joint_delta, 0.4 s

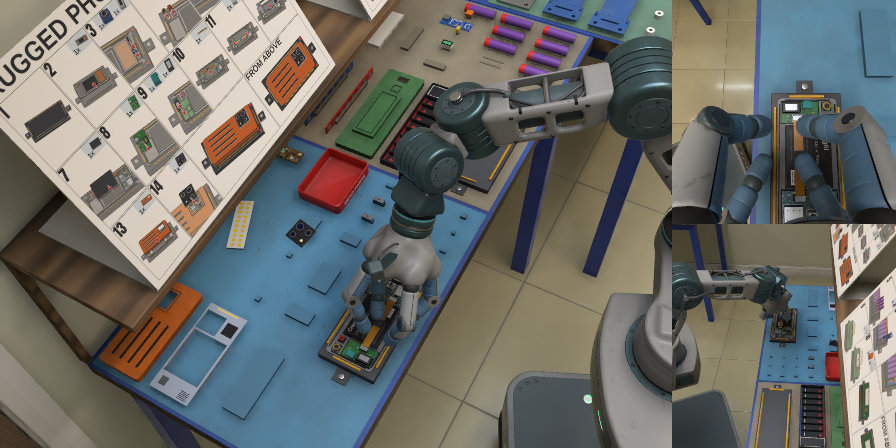R joints 100 -101 26 89 -38 44 103, 494 12 62, 21 45 -87, 38 -85 -35, 41, tips 0 -30 157, 30 0 157, 0 30 157, -30 0 157. Torso joints 462. Base. Camera 434 551 1061, 12 -58 -81, -99 -10 -8

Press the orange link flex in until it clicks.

R503496508509510487488501t500500500i500500500m500500500r500500500 B500500500
